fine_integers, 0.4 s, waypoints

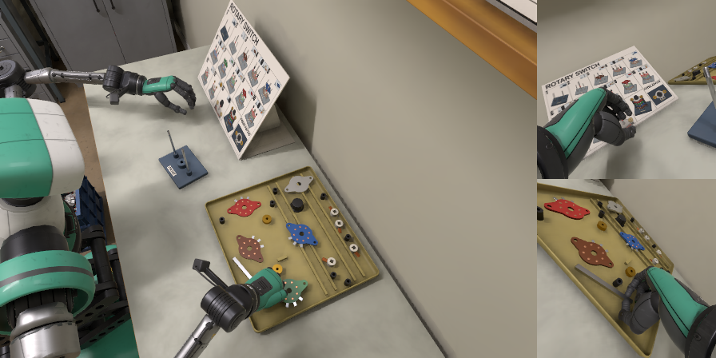R 543 -368 0, 2 1 -100, 96 26 3, 0, tips 18 35 106, 19 55 108, 7 45 65, -10 42 58, -22 41 52. L 569 224 78, 50 -43 -75, -75 22 -63, 20, tips 15 -30 124, 21 -64 125, 4 -65 125, -12 -65 122, -27 -67 109. Base. Camera 432 -577 806, 27 51 -82, 89 -45 2
54336,-36773,-47,18962,24867,324,0,1764,3538,10592,1883,5464,10754,659,4470,6455,-1039,4157,5802,-2157,4102,5236,56903,22416,7812,-15542,22976,-10144,1966,1478,-2953,12429,2097,-6383,12524,406,-6455,12489,-1244,-6500,12166,-2736,-6708,10932,0,0,0

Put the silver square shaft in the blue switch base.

54369,-36768,1190,18973,24871,298,19,1839,3840,10500,1937,5121,10629,658,4476,6453,-1057,4175,5791,-2095,4023,5292,56928,22389,7808,-15543,22978,-10140,2001,1482,-2931,12435,2096,-6401,12529,409,-6410,12491,-1246,-6518,12169,-2732,-6704,10934,17,-3,0
